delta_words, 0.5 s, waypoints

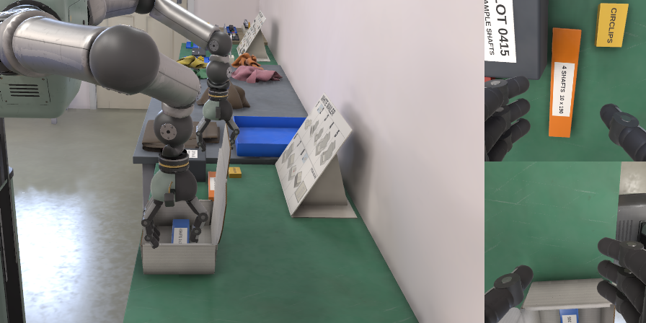R -116 590 1145, 1 100 0, -100 1 -8, 61, tips 0 -40 144, 23 38 146, 0 39 147, -23 38 146. L -55 626 1838, 0 100 0, 100 0 5, 66, tips 0 43 145, 23 -41 146, 0 -41 146, -23 -41 146. Base. Camera 758, 1 35 94, 100 -4 0

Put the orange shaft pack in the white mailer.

R right 0 open 1t500499500i500500500m500500500r500501500 L right 1 down 80 near 46 open 1t500501500i500499500m500500500r500499500 B500500500
